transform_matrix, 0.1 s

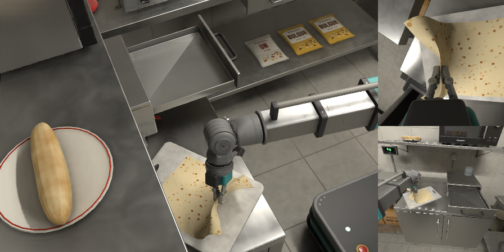R 771 -58 90, 16 30 -94, 58 -80 -16, 3. Camera 959 414 1055, -17 -59 -79, -93 36 -8
matrix: 0.796 0.584 0.158 0.771 0.525 -0.796 0.301 -0.058 0.302 -0.157 -0.940 0.090; gripper: 0.003

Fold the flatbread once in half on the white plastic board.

matrix: 0.821 0.566 0.081 0.791 0.493 -0.772 0.401 -0.085 0.289 -0.289 -0.913 0.095; gripper: 0.000
